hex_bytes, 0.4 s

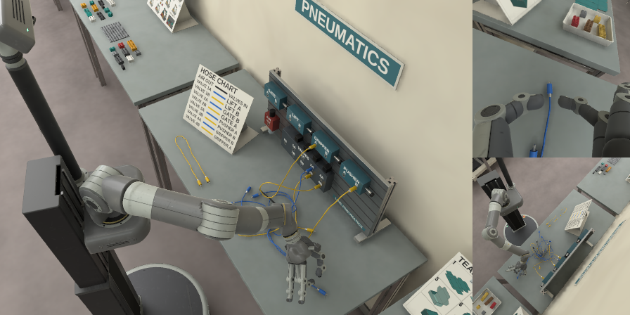R 258 1458 642, 47 68 -56, -67 -14 -73, 23, tips 0 -24 158, 30 121 160, 0 22 160, -30 122 159. Base. Camera 1515, -2 76 64, 100 2 0

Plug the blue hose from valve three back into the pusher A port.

7DA80094884D8067C7D93800800800800800800800800800800800800800800800
